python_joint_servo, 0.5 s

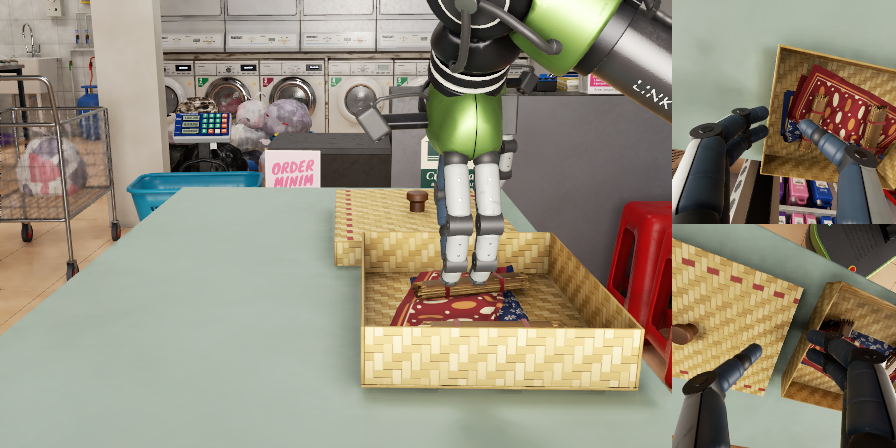R joints -30 22 93 -34 -95 -126, 571 -4 914, -2 1 -100, -84 55 2, 48, tips 0 -33 145, 12 32 147, -12 32 147. L joints 23 1 120 41 -106 121, 454 304 909, 0 -1 -100, 59 -81 1, 33, tips 0 26 145, 12 -25 146, -12 -24 146. Torso joints 618. Base. Camera 223 842 1088, 53 -81 -25, -84 -55 -1
right.servo_j([-0.527, 0.389, 1.626, -0.602, -1.654, -2.199])
right.gripper.move(0.048)
right.move_thumb(0.000, -0.033, 0.145)
right.move_index(0.012, 0.032, 0.147)
right.move_middle(-0.012, 0.032, 0.147)
left.servo_j([0.406, 0.026, 2.097, 0.719, -1.851, 2.103])
left.gripper.move(0.033)
left.move_thumb(0.000, 0.026, 0.145)
left.move_index(0.012, -0.025, 0.146)
left.move_middle(-0.012, -0.024, 0.146)
torso.move(0.618)
base.move(0.000, 0.000, 0.000)

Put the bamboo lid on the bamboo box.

right.servo_j([-0.306, 0.536, 1.358, -0.469, -1.411, -2.384])
left.servo_j([0.663, 0.161, 1.967, 0.749, -1.920, 2.024])
left.move_thumb(0.000, 0.025, 0.145)
